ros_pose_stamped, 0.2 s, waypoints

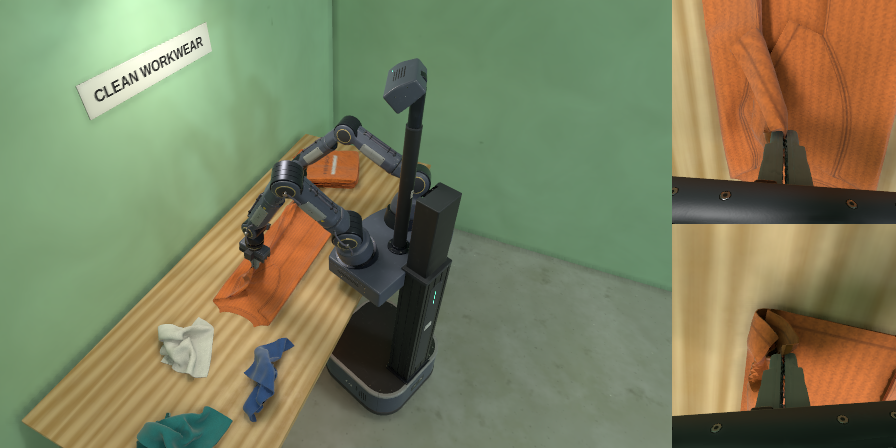R 572 15 855, 11 8 -99, -80 -58 -14, 2. L 329 435 921, 14 4 -99, -95 -26 -14, 2. Base. Camera -703 1010 2184, 52 -52 -68, -71 -71 -1
right_pose: {position: {x: 0.5717, y: 0.0146, z: 0.8547}, orientation: {x: -0.889, y: 0.453, z: -0.032, w: 0.060}}
right_gripper: {position: 0.0019}
left_pose: {position: {x: 0.3294, y: 0.4346, z: 0.9211}, orientation: {x: -0.794, y: 0.604, z: -0.043, w: 0.055}}
left_gripper: {position: 0.0021}
base: {forward: 0.0000, left: 0.0000, turn_left: 0.000}

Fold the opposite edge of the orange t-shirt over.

right_pose: {position: {x: 0.5697, y: 0.0137, z: 0.8534}, orientation: {x: -0.895, y: 0.441, z: -0.031, w: 0.060}}
right_gripper: {position: 0.0000}
left_pose: {position: {x: 0.3223, y: 0.4326, z: 0.9161}, orientation: {x: -0.793, y: 0.605, z: -0.043, w: 0.056}}
left_gripper: {position: 0.0000}
